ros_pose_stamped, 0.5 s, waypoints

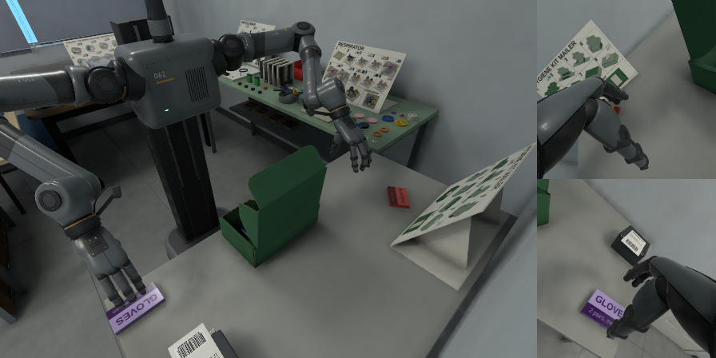R 524 -394 907, 0 0 -100, 100 6 0, 82, tips 17 -3 124, 28 96 125, 6 97 125, -17 97 121. L 584 301 932, 4 -1 -100, -99 12 -4, 96, tips 16 13 122, 29 -102 125, 6 -107 125, -18 -107 121. Base. Camera 1012 -361 1458, -62 48 -62, 64 77 -4
right_pose: {position: {x: 0.5241, y: -0.3935, z: 0.9066}, orientation: {x: 0.684, y: 0.730, z: 0.001, w: 0.001}}
right_gripper: {position: 0.0825}
right_thumb: {thumb_x: 0.0170, thumb_y: -0.0028, thumb_z: 0.1239}
right_index: {index_x: 0.0280, index_y: 0.0956, index_z: 0.1252}
right_middle: {middle_x: 0.0056, middle_y: 0.0966, middle_z: 0.1248}
right_ring: {ring_x: -0.0170, ring_y: 0.0966, ring_z: 0.1211}
left_pose: {position: {x: 0.5838, y: 0.3007, z: 0.9315}, orientation: {x: -0.663, y: 0.749, z: -0.016, w: 0.012}}
left_gripper: {position: 0.0960}
left_thumb: {thumb_x: 0.0163, thumb_y: 0.0130, thumb_z: 0.1218}
left_index: {index_x: 0.0287, index_y: -0.1022, index_z: 0.1247}
left_middle: {middle_x: 0.0056, middle_y: -0.1071, middle_z: 0.1247}
left_ring: {ring_x: -0.0180, ring_y: -0.1074, ring_z: 0.1214}
base: {forward: 0.0000, left: 0.0000, turn_left: 0.000}

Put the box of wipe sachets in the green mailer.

right_pose: {position: {x: 0.5265, y: -0.4033, z: 0.9067}, orientation: {x: 0.689, y: 0.725, z: 0.000, w: 0.001}}
right_thumb: {thumb_x: 0.0171, thumb_y: -0.0029, thumb_z: 0.1239}
right_index: {index_x: 0.0282, index_y: 0.0952, index_z: 0.1251}
right_middle: {middle_x: 0.0056, middle_y: 0.0967, middle_z: 0.1248}
right_ring: {ring_x: -0.0172, ring_y: 0.0962, ring_z: 0.1211}
left_pose: {position: {x: 0.5836, y: 0.3006, z: 0.9317}, orientation: {x: -0.663, y: 0.749, z: -0.016, w: 0.012}}
left_thumb: {thumb_x: 0.0165, thumb_y: 0.0130, thumb_z: 0.1218}
left_index: {index_x: 0.0293, index_y: -0.1060, index_z: 0.1232}
left_middle: {middle_x: 0.0056, middle_y: -0.1071, middle_z: 0.1248}
left_ring: {ring_x: -0.0179, ring_y: -0.1074, ring_z: 0.1214}
base: {forward: -0.0001, left: 0.0000, turn_left: 0.000}
